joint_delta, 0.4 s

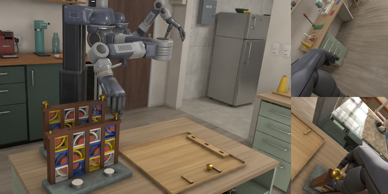R joints 20 87 95 118 -48 -89 -94, 228 -549 231, 1 0 -100, 70 -71 0, 10, tips 14 30 124, 15 65 125, 7 44 77, -10 40 68, -21 39 61. L joints 70 82 -36 100 74 -110 16, 430 383 444, 0 0 -100, -100 0 0, 96, tips 15 12 123, 21 -106 124, 4 -106 125, -13 -107 122, -28 -104 102. Torso joints 615. Base. Camera 402 -1561 604, -6 96 -28, 99 9 7

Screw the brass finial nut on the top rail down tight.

R499500500500499500501507t500496499i502505499m500500500r500500500l500500500 Lt500500500 B500500500
